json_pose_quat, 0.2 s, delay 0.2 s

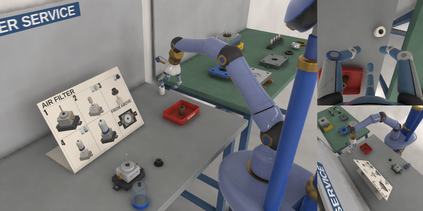R 721 -21 979, 31 -1 -95, -10 -100 -2, 51, tips 0 -34 146, 29 17 146, -29 17 147. Base. Camera -380 850 1699, 69 -50 -52, -60 -80 -2
{"arm": {"position": [0.721, -0.021, 0.979], "rotation": [0.004, -0.986, 0.050, -0.159], "gripper": 0.051, "thumb": [0.000, -0.034, 0.146], "index": [0.029, 0.017, 0.146], "middle": [-0.029, 0.017, 0.147]}, "base": [0.000, 0.000, 0.000]}

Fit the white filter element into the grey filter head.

{"arm": {"position": [0.770, -0.035, 0.959], "rotation": [0.052, -0.937, 0.274, -0.210], "index": [0.028, 0.017, 0.146]}}
